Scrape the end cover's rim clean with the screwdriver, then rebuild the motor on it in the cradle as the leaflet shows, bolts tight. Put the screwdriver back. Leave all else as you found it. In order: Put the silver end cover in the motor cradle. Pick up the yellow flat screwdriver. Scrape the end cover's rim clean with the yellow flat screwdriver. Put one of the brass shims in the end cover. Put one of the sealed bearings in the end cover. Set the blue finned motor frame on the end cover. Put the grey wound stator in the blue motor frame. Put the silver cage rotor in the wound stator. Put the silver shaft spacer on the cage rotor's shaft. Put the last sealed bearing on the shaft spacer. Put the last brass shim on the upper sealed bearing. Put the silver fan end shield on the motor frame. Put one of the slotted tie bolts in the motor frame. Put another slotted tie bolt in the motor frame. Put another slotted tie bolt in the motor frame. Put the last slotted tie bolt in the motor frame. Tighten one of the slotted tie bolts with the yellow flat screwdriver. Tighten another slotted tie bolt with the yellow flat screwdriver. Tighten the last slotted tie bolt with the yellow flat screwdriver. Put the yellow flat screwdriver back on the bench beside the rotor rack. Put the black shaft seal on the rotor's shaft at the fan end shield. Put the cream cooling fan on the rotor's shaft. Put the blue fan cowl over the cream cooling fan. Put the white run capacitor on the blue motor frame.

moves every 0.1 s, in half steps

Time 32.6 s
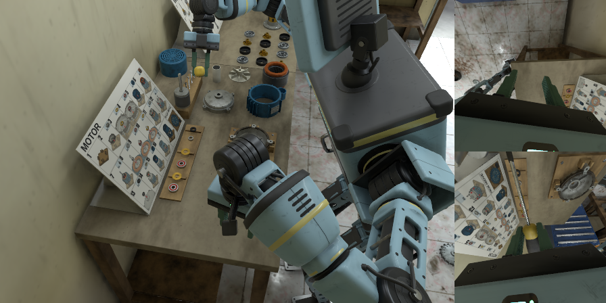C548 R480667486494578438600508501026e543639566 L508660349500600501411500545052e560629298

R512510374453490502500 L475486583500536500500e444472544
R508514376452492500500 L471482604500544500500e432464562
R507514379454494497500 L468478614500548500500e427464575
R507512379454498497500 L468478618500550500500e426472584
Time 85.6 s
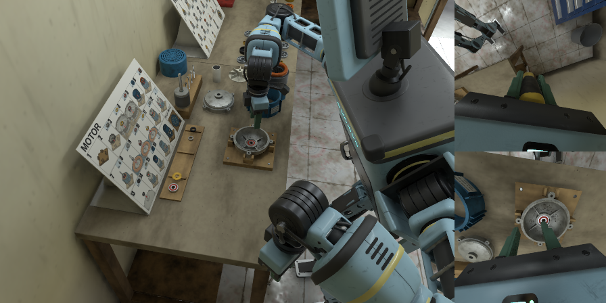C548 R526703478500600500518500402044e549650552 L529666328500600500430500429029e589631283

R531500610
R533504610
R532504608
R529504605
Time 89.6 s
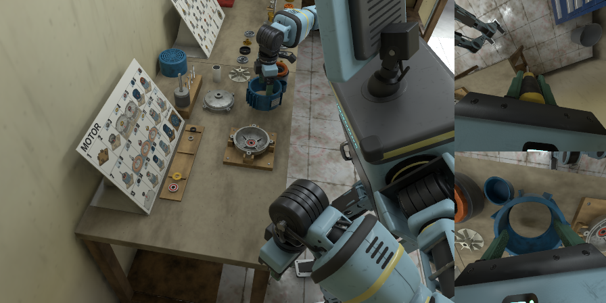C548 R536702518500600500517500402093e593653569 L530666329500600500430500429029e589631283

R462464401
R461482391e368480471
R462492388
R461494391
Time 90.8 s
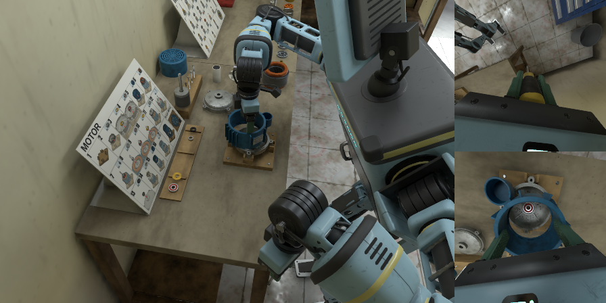C548 R518697465500600499516499401093e536646540 L529666329500600500430500429029e589631283

hold
hold
hold
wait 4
R517502504
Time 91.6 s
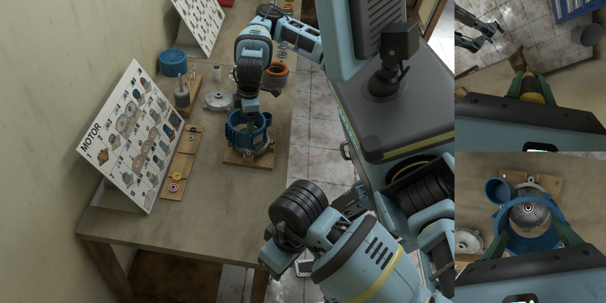C548 R518697465500600499516499401093e536646540 L529666328500600500430500429029e589631283

R533508506
R528514506
R514518503
R503520501501500497500
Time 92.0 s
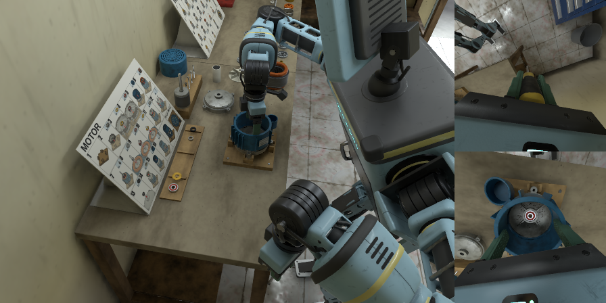C548 R523702466500600499516499401093e538648542 L529666329500600500430500429029e589631283

R500516500
R500510500
hold
hold
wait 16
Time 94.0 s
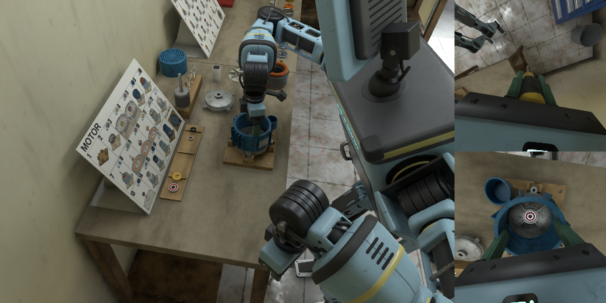C548 R523702466500600499516499401093e537649542 L530666328500600500430500429029e589631283

hold
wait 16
R501510502500500500490
R501510502500500500490
R500506500500500500490
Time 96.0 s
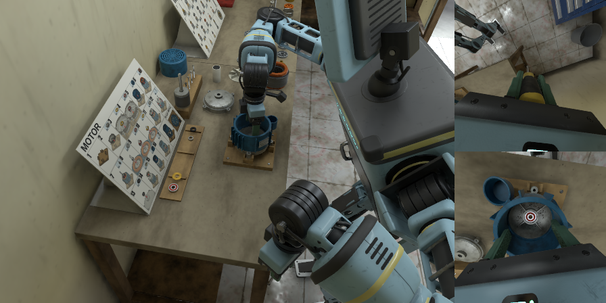C548 R523703466500600499516499401083e537649542 L529666328500600500430500429029e589631283

R502500499500500500487
R502500499
hold
R500498500
R500478500
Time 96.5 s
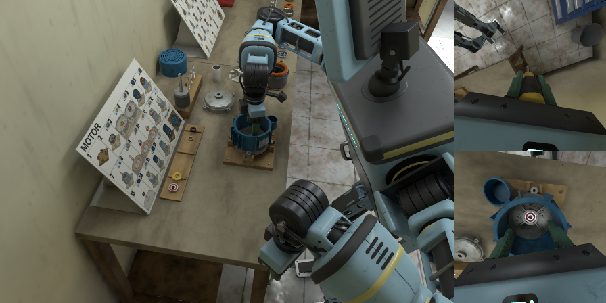C548 R523703466500600499516499401070e537649542 L529666328500600500430500429029e589631283

R501454504
R506434521
R515428543
R525454574e565486556
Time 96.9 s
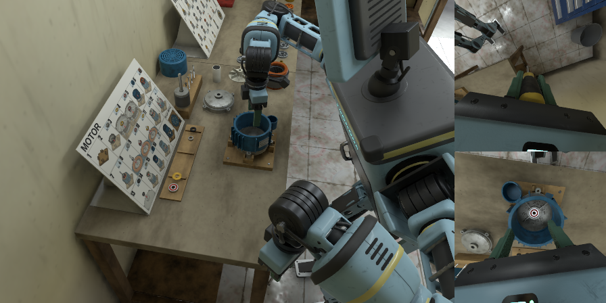C548 R524690471500600499517499401070e542644546 L529666328500600500430500429029e589631283

R531490598e596506578
R533512610e613522578
R534518611500498500500
R534520611
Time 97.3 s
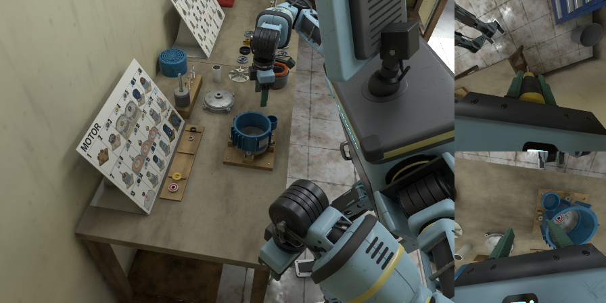C548 R531690494500600499517499401070e566648562 L529666329500600500430500429029e589631283

R534518611
R536518611
R535518609
R535520609502500499500e621522506
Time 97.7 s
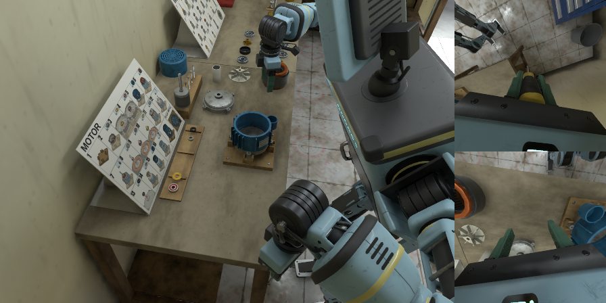C548 R539694518500600498517499402070e595653569 L529666329500600500430500429029e589631283

R535518609e610522495
R535518609e601518488
R535518609e586512483
R533518605e572508482
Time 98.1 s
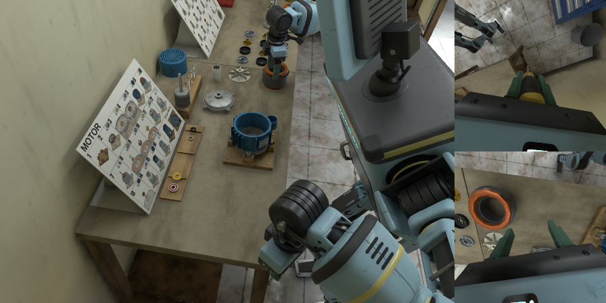C548 R546699543500600499517499402070e618657567 L529666328500600500430500429029e589631283

R531516600e560508483
R523514579e538504487
R516510556e520502492
R507504529
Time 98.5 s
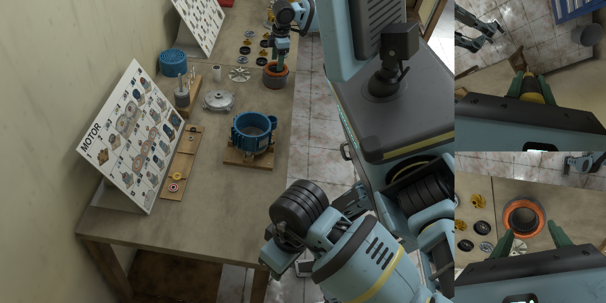C548 R552702560500600499517499402070e628658564 L529666329500600500430500429029e589631283

hold
R498500501
hold
R500500500
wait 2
R500500500500498500460
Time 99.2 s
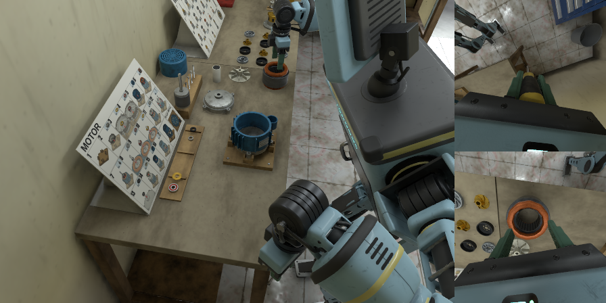C548 R552702561500600499517499402070e628658564 L529666328500600500430500429029e589631283

R500500500500498500460
R500500500500500500460
R500500500500500500462
hold
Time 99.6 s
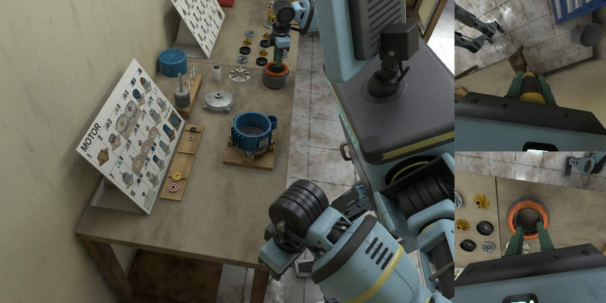C548 R552702561500600499518499402021e628658564 L529666328500600500430500429029e589631283

hold
hold
hold
R499506503
R500516506
